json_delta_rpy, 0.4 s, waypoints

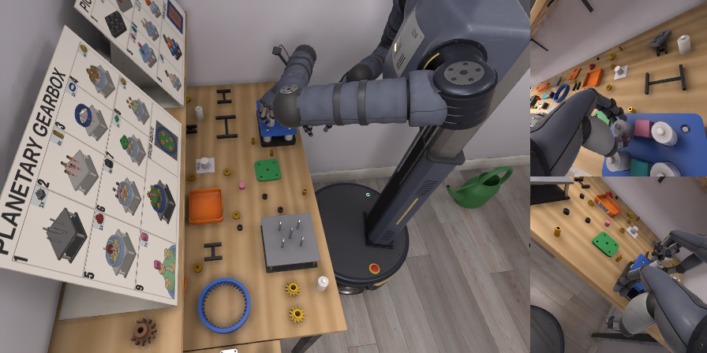R 271 -39 872, 0 0 -100, 94 35 0, 40, tips 15 19 124, 24 74 125, 6 74 125, -10 40 66, -22 40 59. L 437 -55 900, 2 2 -100, -71 -71 -2, 19, tips 15 -27 124, 24 -61 126, 5 -62 125, -10 -43 56, -22 -42 51. Base. Camera 399 740 1710, 3 -56 -83, -99 -10 3

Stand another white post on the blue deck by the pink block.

{"right": {"position": {"x": 0.3, "y": -0.4, "z": -0.2}, "rotation": {"roll": 0.1, "pitch": 0.1, "yaw": 0.1}, "thumb": {"thumb_x": 0.1, "thumb_y": 0.1, "thumb_z": 0.0}, "index": {"index_x": 0.0, "index_y": 0.1, "index_z": 0.0}, "middle": {"middle_x": 0.0, "middle_y": 0.1, "middle_z": 0.0}, "ring": {"ring_x": 0.0, "ring_y": 0.0, "ring_z": -0.2}, "little": {"little_x": 0.1, "little_y": 0.0, "little_z": 0.1}}, "left": {"position": {"x": 0.2, "y": -0.5, "z": 0.0}, "rotation": {"roll": 0.0, "pitch": 0.1, "yaw": 0.0}, "grip": 0.22, "thumb": {"thumb_x": -0.1, "thumb_y": 1.8, "thumb_z": 0.1}, "index": {"index_x": -0.3, "index_y": -1.8, "index_z": 0.1}, "middle": {"middle_x": -0.1, "middle_y": -1.7, "middle_z": 0.1}, "ring": {"ring_x": -0.3, "ring_y": 0.6, "ring_z": 0.1}, "little": {"little_x": 0.5, "little_y": 0.4, "little_z": 0.4}}, "base": {"forward": 0.1, "left": 0.0, "turn_left": 0.0}}
